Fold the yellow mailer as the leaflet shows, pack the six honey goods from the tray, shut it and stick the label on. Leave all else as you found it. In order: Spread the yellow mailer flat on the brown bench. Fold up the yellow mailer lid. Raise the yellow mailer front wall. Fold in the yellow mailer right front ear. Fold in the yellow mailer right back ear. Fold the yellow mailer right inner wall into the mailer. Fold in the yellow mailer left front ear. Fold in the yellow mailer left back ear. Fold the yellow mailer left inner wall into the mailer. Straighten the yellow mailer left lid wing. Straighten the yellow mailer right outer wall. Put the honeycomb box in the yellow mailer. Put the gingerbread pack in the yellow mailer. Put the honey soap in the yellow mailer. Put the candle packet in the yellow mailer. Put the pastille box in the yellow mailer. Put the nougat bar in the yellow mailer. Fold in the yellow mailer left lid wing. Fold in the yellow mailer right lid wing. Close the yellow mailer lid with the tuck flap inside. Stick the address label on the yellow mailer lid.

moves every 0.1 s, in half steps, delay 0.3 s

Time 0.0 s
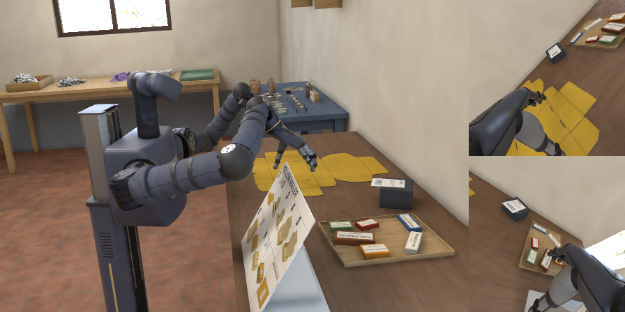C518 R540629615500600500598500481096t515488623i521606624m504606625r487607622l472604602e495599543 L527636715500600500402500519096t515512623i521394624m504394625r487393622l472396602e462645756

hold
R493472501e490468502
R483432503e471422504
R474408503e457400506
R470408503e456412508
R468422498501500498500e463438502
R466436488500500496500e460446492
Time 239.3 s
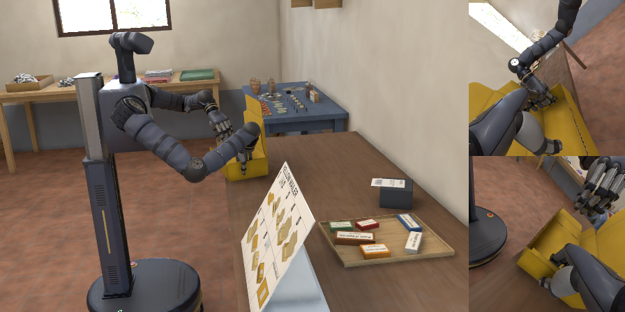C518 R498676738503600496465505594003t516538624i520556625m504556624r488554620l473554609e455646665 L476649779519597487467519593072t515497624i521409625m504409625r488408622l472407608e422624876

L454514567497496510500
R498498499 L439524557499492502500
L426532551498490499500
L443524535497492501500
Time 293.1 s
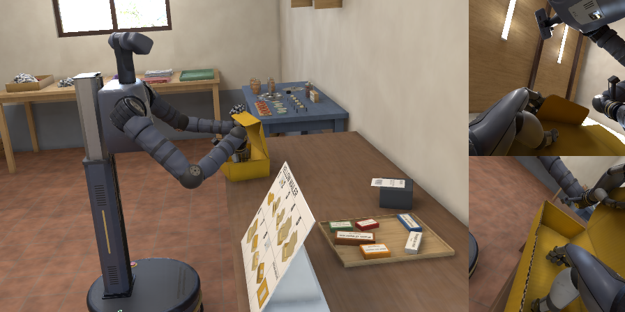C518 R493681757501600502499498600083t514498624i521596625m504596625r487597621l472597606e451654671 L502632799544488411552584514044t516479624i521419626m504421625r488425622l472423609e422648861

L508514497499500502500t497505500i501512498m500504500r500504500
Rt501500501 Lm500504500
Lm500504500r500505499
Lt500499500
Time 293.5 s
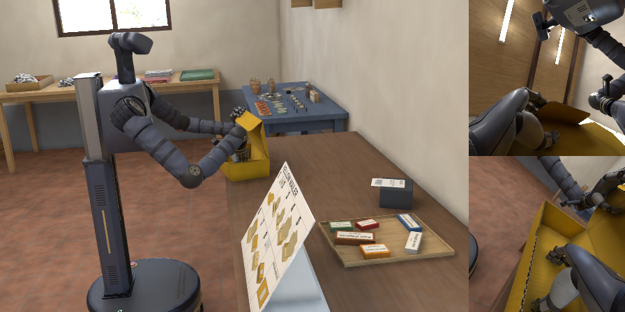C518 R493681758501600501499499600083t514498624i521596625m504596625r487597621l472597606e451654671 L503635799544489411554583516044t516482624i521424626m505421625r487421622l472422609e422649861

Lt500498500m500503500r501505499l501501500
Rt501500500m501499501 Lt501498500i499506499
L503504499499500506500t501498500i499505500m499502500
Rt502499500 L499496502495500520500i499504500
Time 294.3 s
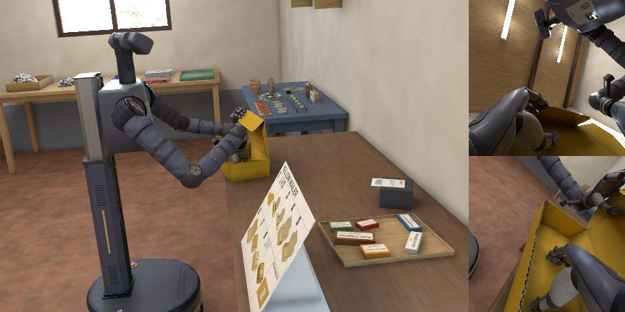C518 R493681758501600501499499600083t515498625i521596625m504596625r487597621l472597606e451653671 L502634799545490411546588514040t515482624i521429625m504426625r488425621l473423609e419649862

Rm501499501 L485474526491500533500i500501500r500499500
L484472537491500533500r500498500
L488476543491500533500i500501499r500497500e459462538
Rt501498499 L493486541489498532500e464464534
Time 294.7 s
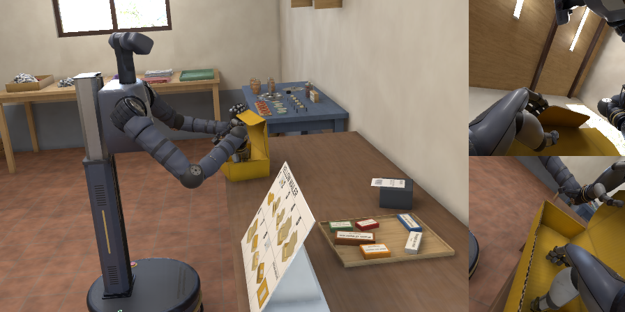C518 R493681758501600501499499600083t515498625i521596625m504596625r487597621l472597606e451653671 L500629801547495412523597507040t515482624i521427626m504426625r488427621l473423609e411646869

L498496541489496532500i500498500
Rm500499501 L501504545489496532500i500497501
L502506550490496531500
L502510550490496531500
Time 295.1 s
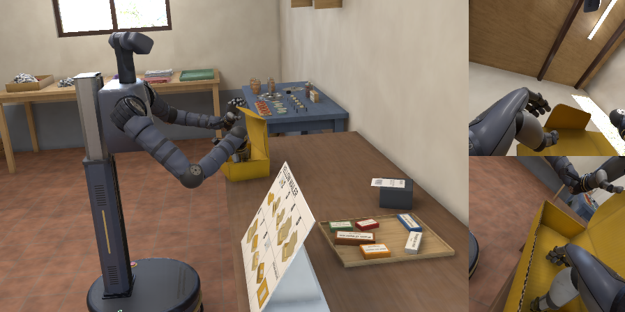C518 R493681758501600501499499600083t515498624i521596625m505596625r487597621l472597606e451653671 L498626810548501412499600500040t515482624i521428625m504425625r488424621l473423609e403638876

L505512549491496533500
Rt500501500 L505514545491496533500
L506514538490496531500
Rt500501501m500499502 L506514529490496531500
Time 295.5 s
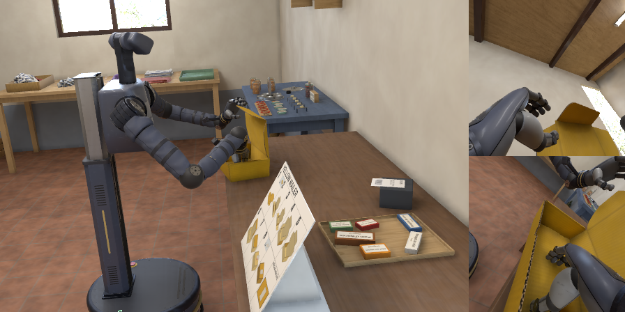C518 R493681758501600502499498600084t516497624i521596625m504596625r487597621l472597606e451654671 L498628822550507414472596491041t515482624i521425626m504425625r488424621l473423609e396631881

L505518522489494532500
Rt499501501 L504522515489494532500
Rm500500501 L504530511490494531500
Rt499501500 L505536507490494531500
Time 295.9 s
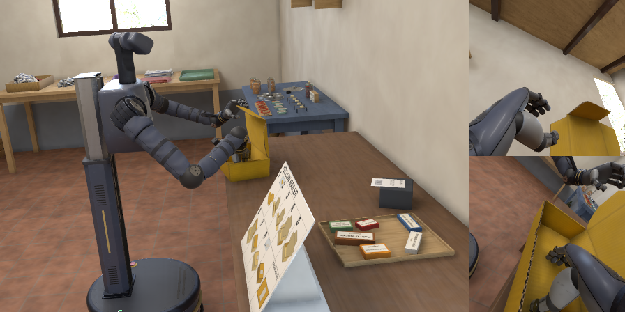C518 R493681758501600502499498600084t516497624i521596625m504596625r487597621l472597606e451654671 L499630829550511414454587484041t515482624i521425626m504425625r488424621l473423609e392625884

L507540508489494532500
L508542506490494531500
L509542504490494531500
L509538504489494532500
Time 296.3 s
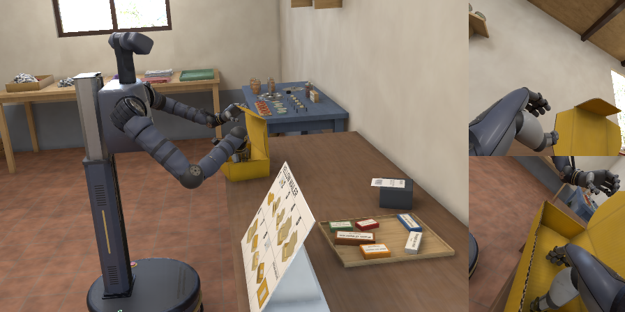C518 R493681758501600502499498600083t515497625i521596625m504596626r487597621l472597606e451654671 L499637831551516415436572475041t515482624i521425626m504425625r488424621l473423609e390622885

L511534501489494528500
L512530488493496519500
Rt499502500m501500500 L513526469497498512500
L514520444
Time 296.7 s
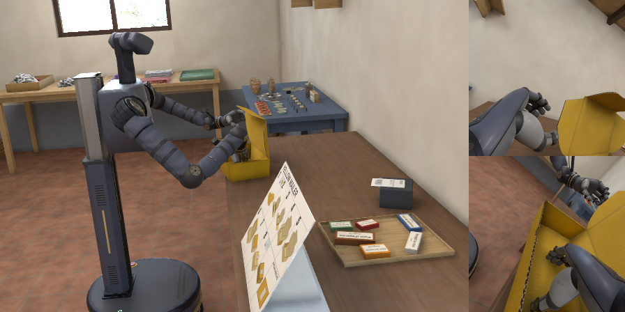C518 R493681758501600502499498600083t515497625i521596625m504596626r487597621l472597606e451654671 L501646832550520416422553466041t515482624i521425626m504425625r488424621l473423609e389622885

L514516440
L509508464
hold
hold
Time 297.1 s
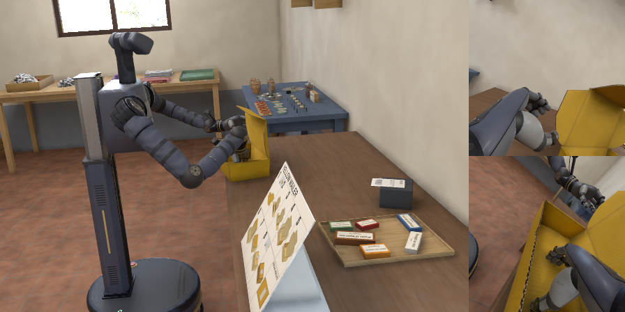C518 R493681758501600501499499600084t515497624i521596625m504596625r487597621l472597606e451654671 L503651823550522416419546464041t515482624i521425626m504425625r488424621l473423609e391631881

Rm500499501
L498502499
L487502494
L479504492
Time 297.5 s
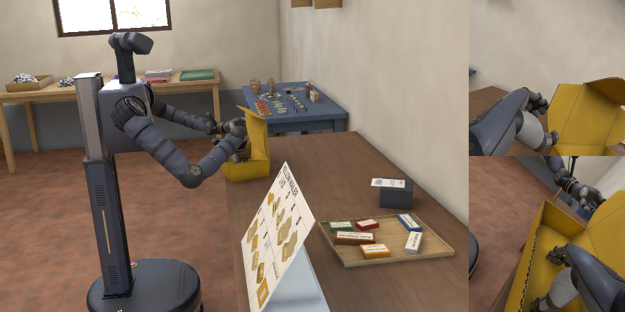C518 R493681757501600501499499600084t515497624i521596625m504596625r487597621l472597606e451654671 L504651821550522416419546464041t515482624i521425626m504425625r488424621l473423609e391632881

L475504492
L473504491
L473504491
L476502490i500502499
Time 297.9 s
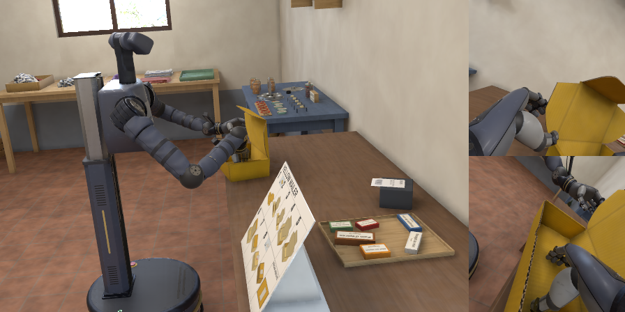C518 R493681757501600501499499600084t515497624i521596625m504596625r487597621l472597606e451654671 L500652819550522416419546464042t515482624i521424626m504425625r488424621l473423609e388632881

L478502485
L480500481500498500500i500503499
L482498478500496500500
L486496473500494500500e478526485
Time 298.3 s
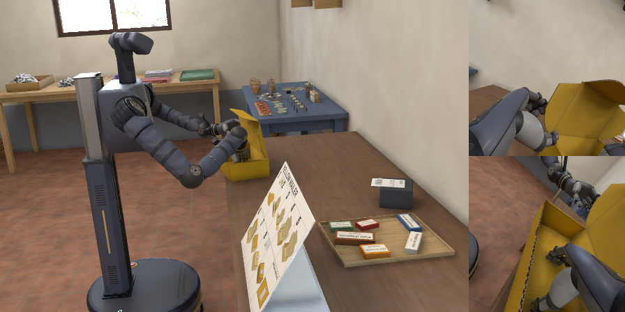C518 R493681758501600501499499600084t515497624i521596625m504596625r487597621l472597606e451654671 L495652817550522416419546464042t515481624i521423625m504425625r488424621l473423609e384631882

L492494471500492500500i501504500
Rt499503500 L494494471500492500500i501505500
L495494469500492500500i501506500
L495492473500492500500
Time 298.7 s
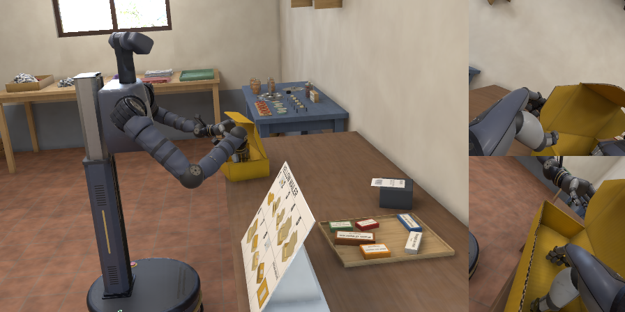C518 R493681758501600501498499600084t515497624i521596625m505596625r487597621l472597606e451653671 L492651813554522419421546460043t515481624i521422625m504425625r488424621l473423609e379637878

L496496485i500508500
Rm498500501
Li500508499m501501500
hold
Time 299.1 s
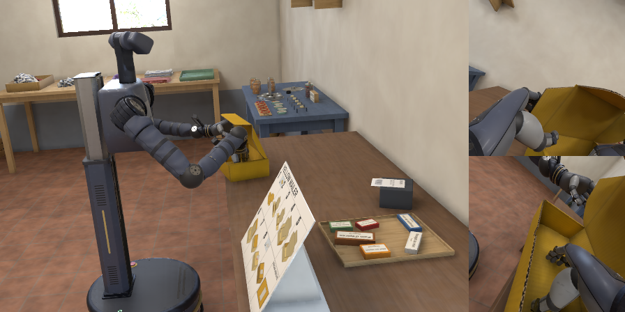C518 R492681758500600501498499600083t514498624i521596625m505596625r487597621l472597606e451653671 L491650808559521422424546455043t515481624i521423626m504424625r488424621l473423609e373650868

R504514497t501502501m497501501 L501494489498502499500e520470527
R504516497 L503490495494496504500i500507499e548422566
R504518497 L506490505490488511500i500507499e542426556
L508490511489484514500m499500500e523460527
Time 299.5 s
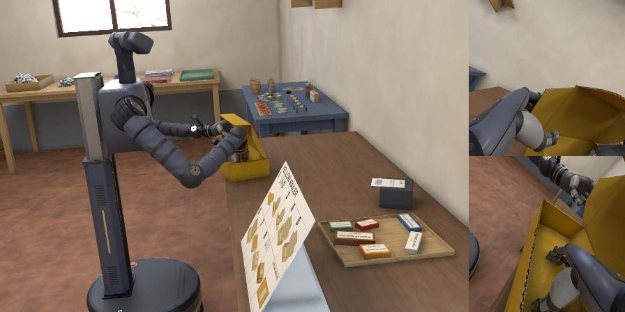C518 R492681758500600501498499600083t514498624i521596625m505595625r487597621l472597606e451653671 L491649808559521422424546455042t515481624i521424626m504425625r488424621l473423609e374648870

Rt501502500m497501501 L507486508487484514500i499505499
L508486506487484514500
L512486508485484513500i499503499
L512490508485484513500i500501500
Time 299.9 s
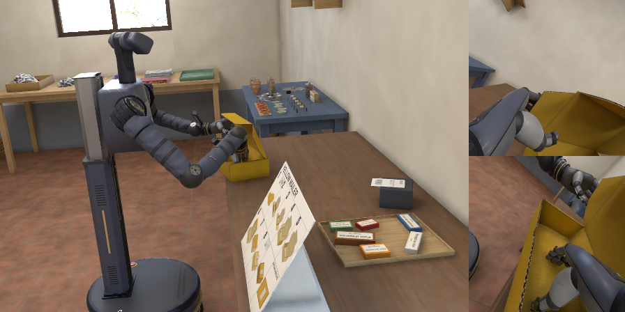C518 R492681758501600501498499600083t514498625i521596625m504596625r487597621l472597606e451653672 L492646809565519426425535444040t515481624i521428625m504425625r488424621l473423609e381637878

L510490507485482513500
Rt502502501m498501502 L510490507486482511500i500499500
L513494506488484512500i500499500
L513498506487484514500i500497500
